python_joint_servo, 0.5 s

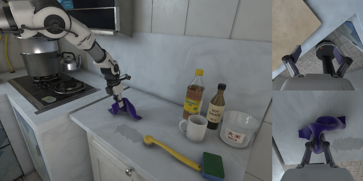R joints 115 60 64 -38 -31 19, 475 -757 74, 15 -17 -97, -74 -67 0, 15. L joints 117 0 68 0 -49 0, 680 247 188, 0 0 -100, 0 -100 0, 96. Torso joints 712. Camera -261 -792 497, 90 -7 -42, -7 -100 1
right.servo_j([2.000, 1.053, 1.113, -0.657, -0.535, 0.332])
right.gripper.move(0.015)
left.servo_j([2.037, 0.002, 1.182, -0.002, -0.852, -0.001])
left.gripper.move(0.096)
torso.move(0.712)

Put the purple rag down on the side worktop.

right.servo_j([1.770, 0.941, 0.930, -0.275, -0.439, 0.107])
right.gripper.move(0.008)
left.servo_j([2.038, 0.002, 1.183, -0.001, -0.851, -0.001])
